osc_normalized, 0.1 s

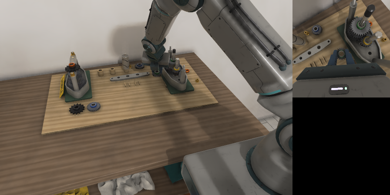R 655 137 82, 45 -22 -87, -45 -89 0, 25. Base. Camera -132 403 613, 74 -20 -64, -27 -96 -1

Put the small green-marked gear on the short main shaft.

[-0.007, -0.079, 0.129, 0.000, 0.000, 0.000, 1.00, 0.000, 0.000, 0.000]
